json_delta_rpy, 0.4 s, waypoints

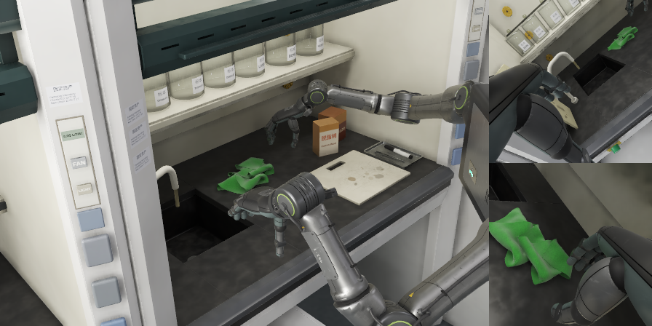R 654 -698 127, 8 -2 -100, 97 -23 9, 70, tips 18 12 148, 25 100 150, 5 100 149, -15 100 145, -33 103 130. L 686 202 344, 15 -19 -97, -55 80 -25, 114, tips 18 13 147, 25 -124 148, 5 -125 149, -15 -125 145, -33 -123 122. Camera 622 1296 1117, 8 -88 -47, -100 -7 -5

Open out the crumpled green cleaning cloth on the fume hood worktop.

{"right": {"position": {"x": 11.8, "y": 6.7, "z": -7.7}, "rotation": {"roll": 0.5, "pitch": 0.4, "yaw": -4.1}, "grip": 0.52, "thumb": {"thumb_x": 0.0, "thumb_y": 4.5, "thumb_z": 0.0}, "index": {"index_x": 0.0, "index_y": -4.0, "index_z": 0.0}, "middle": {"middle_x": 0.0, "middle_y": -5.9, "middle_z": 0.0}, "ring": {"ring_x": 0.0, "ring_y": -5.9, "ring_z": 0.0}, "little": {"little_x": 0.0, "little_y": -5.0, "little_z": 0.0}}, "left": {"position": {"x": 0.1, "y": -0.1, "z": -0.1}, "index": {"index_x": 0.1, "index_y": 0.0, "index_z": 0.0}}}
